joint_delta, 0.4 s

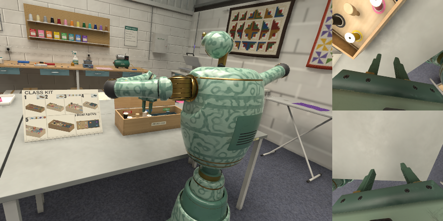R joints 25 114 -51 117 116 -62 12, 281 -526 946, 0 0 -100, 24 -97 0, 70. L joints 83 51 -77 120 -137 118 -32, 413 210 992, 0 0 -100, -87 -49 0, 36. Torso joints 339. Base. Camera -572 719 1368, 79 -53 -31, -52 -85 10

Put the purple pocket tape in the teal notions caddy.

R499499501500499499501500 L500499499498500500499500 B501446644
